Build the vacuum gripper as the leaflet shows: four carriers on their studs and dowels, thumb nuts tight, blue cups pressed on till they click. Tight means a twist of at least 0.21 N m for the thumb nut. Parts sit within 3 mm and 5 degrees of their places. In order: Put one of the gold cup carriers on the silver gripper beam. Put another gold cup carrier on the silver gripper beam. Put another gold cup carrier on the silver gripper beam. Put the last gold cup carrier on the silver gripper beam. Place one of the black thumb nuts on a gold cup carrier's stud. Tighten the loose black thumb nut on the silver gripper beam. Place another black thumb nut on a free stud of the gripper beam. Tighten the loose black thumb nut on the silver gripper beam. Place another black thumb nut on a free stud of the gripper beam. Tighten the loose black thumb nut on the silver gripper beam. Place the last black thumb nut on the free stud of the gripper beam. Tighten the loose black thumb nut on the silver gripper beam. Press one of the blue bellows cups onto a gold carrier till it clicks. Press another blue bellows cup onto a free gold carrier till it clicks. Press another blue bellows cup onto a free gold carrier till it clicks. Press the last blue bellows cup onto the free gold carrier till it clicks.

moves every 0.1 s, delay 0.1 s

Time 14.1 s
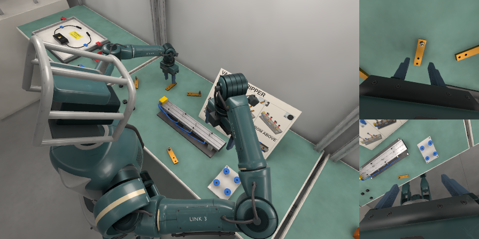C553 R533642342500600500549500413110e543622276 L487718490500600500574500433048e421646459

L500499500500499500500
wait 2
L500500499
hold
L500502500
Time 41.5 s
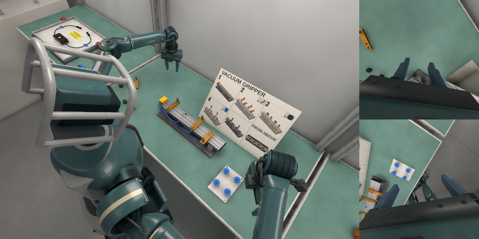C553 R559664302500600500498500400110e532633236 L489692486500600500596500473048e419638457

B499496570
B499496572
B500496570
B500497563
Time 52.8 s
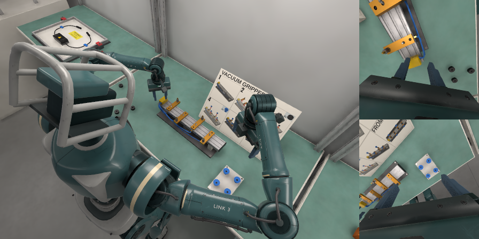C553 R560664346500600500533500406110e558633275 L474703440501600500403501476046e398643445

L451505538499455500500e456501496
L451505538500455501500e457499493
L451506538500455501500e462501492
L450506539499454500500e464503490
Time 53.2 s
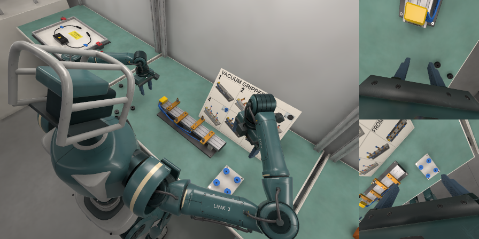C553 R560664346500600500533500406110e558633275 L450706458501600500444501417046e374644443

L451505539499455500500e466502489
L451506538500456500500e471502489
L451506538500455500500
L451507539500455500500
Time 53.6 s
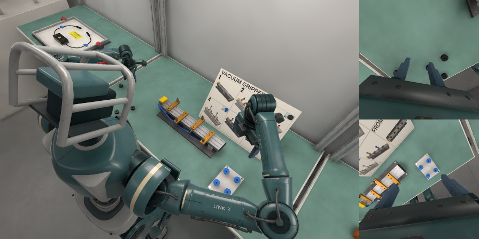C553 R560664346500600500533500406110e558632275 L432708472501600500498500400046e364645439

L452507538500456500500
L457510534500461501500
L464515528500468501500
L478520517500480500500
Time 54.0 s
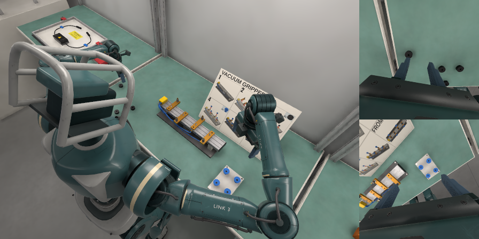C553 R560664346500600500533500406110e558633275 L412711487501600500558500418046e358647436

L492523507
L500517501
hold
hold
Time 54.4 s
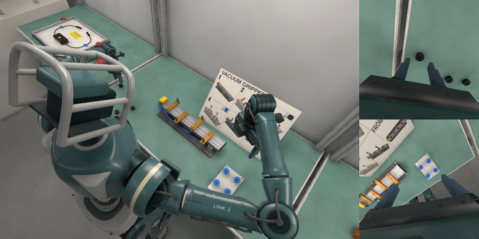C553 R560664346500600500533500406110e558633275 L406719492501600500571499430046e358649436

hold
hold
L501513500500500501500
L501525499
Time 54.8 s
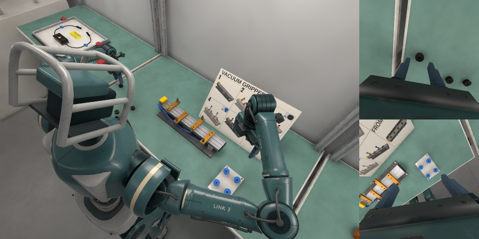C553 R560664346500600500533500406110e558633275 L407720492501600500571500430046e358649436

L500528499
L500523500
L500513500
L500505500
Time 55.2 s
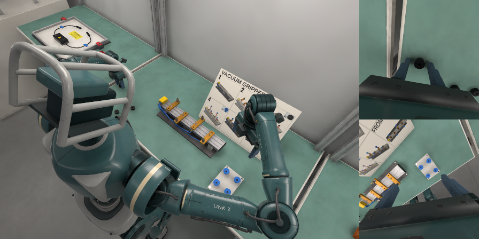C553 R560664346500600500533500406110e558632275 L407730491500600500571500430046e360652437

hold
L500500500500499500460
L500500500500500500460
L500500500500500500460
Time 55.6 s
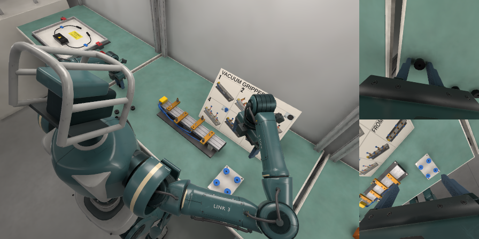C553 R560664346500600500533500406110e558632275 L407731491500600500572500430036e360652437

hold
hold
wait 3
L503486498500499500500
L508473494500497500500e497488500
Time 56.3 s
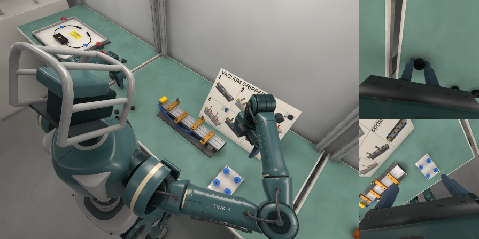C553 R560664346500600500533500406110e558632275 L407731491500600500571500430027e360652437

L521468485500493500500
L534472475500488500500
L546477467499484500500
L551481463499482500500
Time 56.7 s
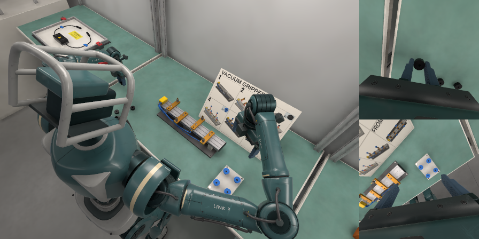C553 R560664346500600500533500406110e558632275 L415719486500600501578500437027e359648437

L552484463499482500500
L553485463499481500500
L552485462499481500500e531493512
L552484463500481500500e535492510
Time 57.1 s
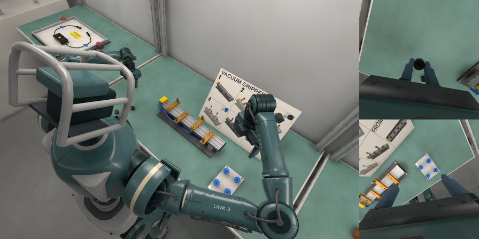C553 R560664346500600500533500406110e558632275 L436712470500600500592500460027e368647441

L552484463500481500500e538492509
L553485462499481500500
L552485462499481500500
L553484462500481500500
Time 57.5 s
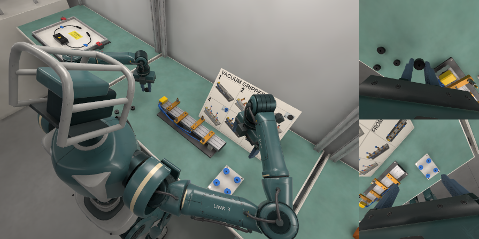C553 R560664346500600500533500406110e558633275 L458706455500600500599500486027e384644445

L552484463500481500500
L551486463500481500500
L547492466500483500500
L540500471500486500500
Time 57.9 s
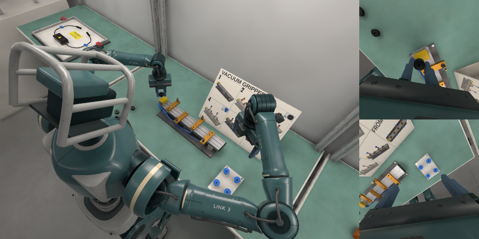C553 R560664346500600500533500406110e558633275 L482699438499600500599501516027e410641444

L524512483499491499500e524501494
L508521494e509506498
L500516500e501506500
Le500503500
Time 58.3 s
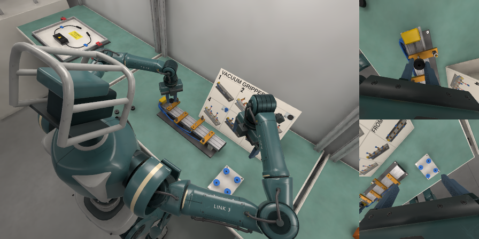C553 R560664346500600500533500406110e558633275 L491703432500600500596500527027e417642442

hold
hold
hold
hold
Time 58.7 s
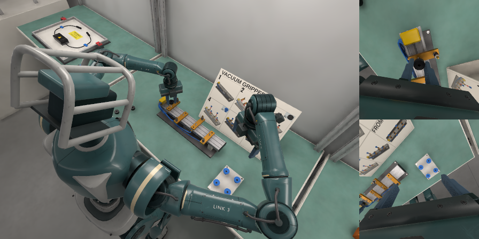C553 R560664346500600500533500406110e558633275 L491704432500600500596500526027e417642442

hold
L500501500
L500503500
L499504500
L499505499
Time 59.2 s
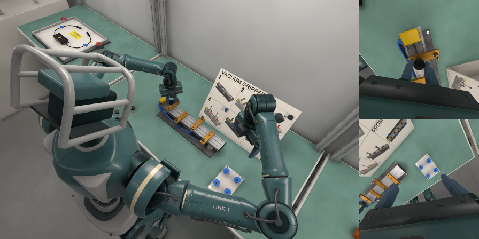C553 R560664346500600500533500406110e558633275 L491705432500600500596500526027e417643442

L499505499
L500505499
L500505500
L500505500
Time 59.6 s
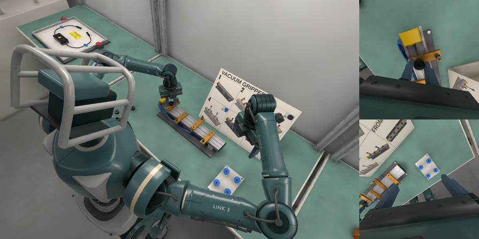C553 R560664346500600500533500406110e558633275 L490707431500600500596500526027e416644442

L500505501
L500506501
L500506501
L500504501
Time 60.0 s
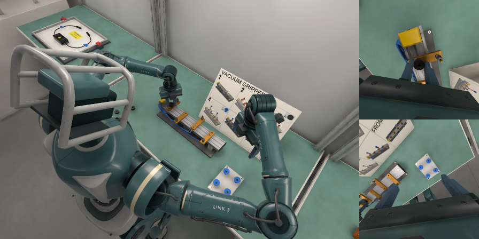C553 R560664346500600500533500406110e558633275 L490709431500600499596500526027e416645442

L500502501501500500500
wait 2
L500502502501523500500
L500502502501547500500
L500502502501558500500
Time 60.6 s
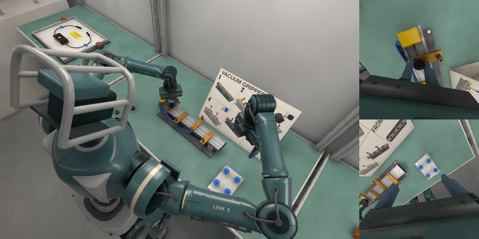C553 R560664346500600500533500406110e558633275 L490710431500600500599500515027e417645442

L500502501500558500500
L501502501500559500500
L501502501500559499500
L501502501500560499500e500500500
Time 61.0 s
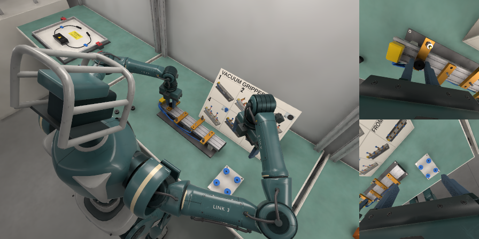C553 R560664346500600500533500406110e558633275 L490710431499600500578500438027e417646442

L501502501500560499500
L501502501500559499500
L501502500500559499500
L501502500500559500500
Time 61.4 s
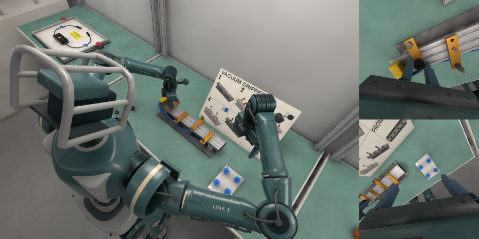C553 R560664346500600500533500406110e558633275 L490710431499600500506500400027e417646442

L501502500500559500500
L501502500500559499500e500500500
L501502499500560499500
L501502499500560500500
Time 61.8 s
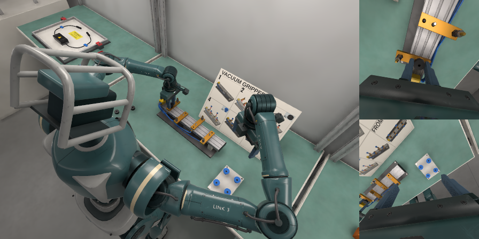C553 R560664346500600500533500406110e558633275 L490710432500600500423500437027e417646442

L501502499500560500500
L500502499500560500500
L500502499500559500500
L500502499500560500500e499500500
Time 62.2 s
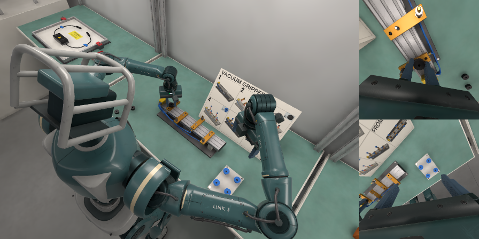C553 R560664346500600500533500406110e558633275 L490710432500600500400500505027e417647442

L500502499500559500500
L499502499500559500500
L499502499500558500500
L499502499500548500500
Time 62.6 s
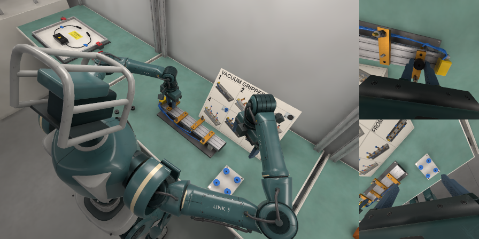C553 R560664346500600500533500406110e558633275 L491710432500600501437500578027e417647442

L499502500500535501514
L499502500500520501507
hold
hold
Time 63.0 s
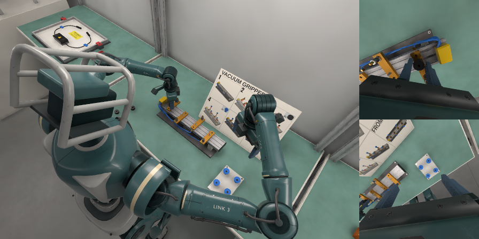C553 R560664346500600500533500406110e558633275 L490710431499600500485500599034e417647442

L500500500500496500500
L500500500500475500500
Re500501500 L500499500500453500500e500496500
L500499500500441500500
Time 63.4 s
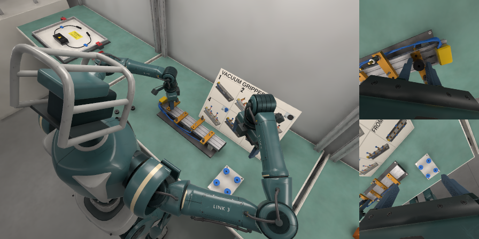C553 R560664346500600500533500406110e558633275 L490710431499600500472500596034e417647442

L500499499500438500500
L500499500500438500500
L500499500500438500500
L501500500500437500500
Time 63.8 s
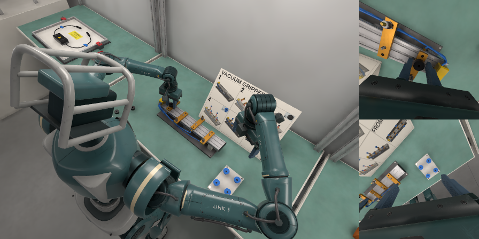C553 R560664346500600500533500406110e558633275 L490710431499600500409499542034e417646442

L500500500500438500500
L500500500500438500500
L500500500500439500500e499497500
L500500500500438500500
